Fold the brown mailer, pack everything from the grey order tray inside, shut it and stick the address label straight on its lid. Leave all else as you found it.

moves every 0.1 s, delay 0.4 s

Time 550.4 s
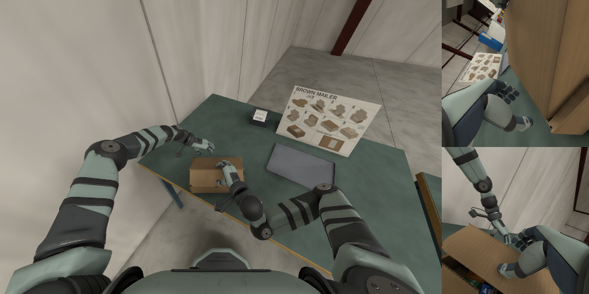C550 R499631327451574546499447585047t513509605i518569605m503569605r489570602e584613292 L485655370514598515401514501047t512491604i517431605m503431605r490430602e428579307 E500550

R500510505512501499500e503514484
R500510508t498501500e503507490
R500510510500500500500e505501495
R500510511496500500500e506499497
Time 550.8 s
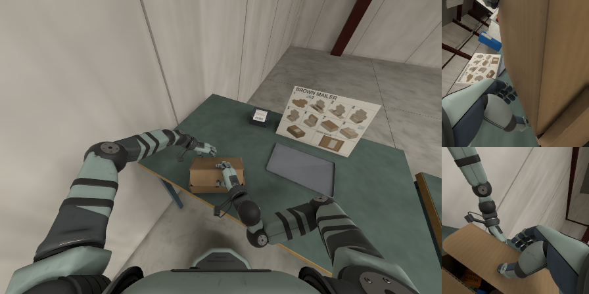C550 R499632327454568557499435576047t513509605i518569605m503569605r489570602e583623284 L486657367514598516401514501047t512491604i517431605m503431605r490430602e427579307 E500550

R501509510493500500500e506499497
R501505507e505499498
L500499499
R500501501500500500500
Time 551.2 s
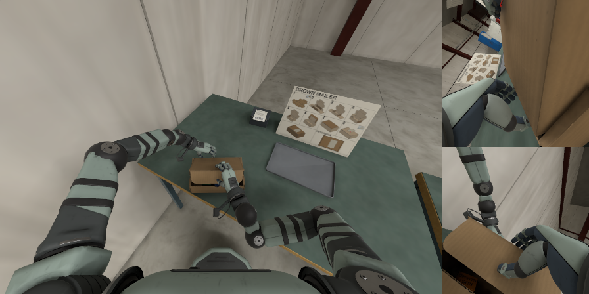C550 R499636331455563564499428570047t513509605i518569605m503569605r489570602e584626279 L486657367514598516401514501047t512491604i517431605m503431605r490430602e427580307 E500550

hold
R500501500501500500500
R500501498508500500500
R500502496515500501500t497501499
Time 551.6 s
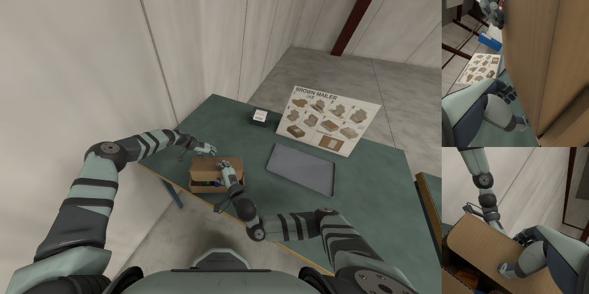C550 R499639333455567559499433575047t513509605i518569605m503569605r489570602e586626278 L486657367514598516401514501047t512491604i517431605m503431605r490430602e427579307 E500550

R499503495519499501500e497513485
R499503495520499500500e497515482
R499503495519499500500e496514481
R499502495519499500500t498501500e494512484
R499502495519499500500e492510488
